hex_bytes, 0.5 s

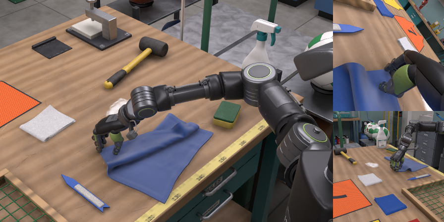R -147 960 1071, 0 100 0, -95 0 33, 30, tips 16 26 113, 25 71 114, 6 74 114, -11 73 111, -28 73 99. Camera 977, 1 61 79, 100 -2 0

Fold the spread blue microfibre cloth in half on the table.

7FF7A87FD800800800F148068A27CC8017A07EC8007A77F78007D38018007D8801
